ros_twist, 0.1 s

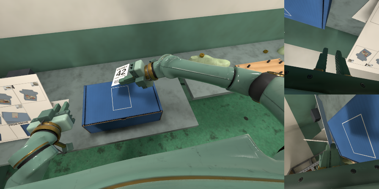R 451 -2 214, 23 84 -49, -18 -45 -87, 0. L 377 234 217, 90 3 -44, -6 100 -5, 20. Base. Head -12 57. Camera 96 -14 650, 53 -11 -84, -20 -98 0

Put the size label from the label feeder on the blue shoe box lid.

right_twist: {linear: {x: -0.175, y: 0.025, z: 0.038}, angular: {x: -0.19, y: -0.07, z: 0.66}}
right_gripper: {position: 0.000}
left_twist: {linear: {x: 0.000, y: 0.000, z: 0.000}, angular: {x: 0.00, y: 0.00, z: 0.00}}
left_gripper: {position: 0.020}
cmd_vel: {linear: {x: 0.000, y: 0.000}, angular: {z: 0.00}}
head: {pan: 0.00, tilt: 0.00}
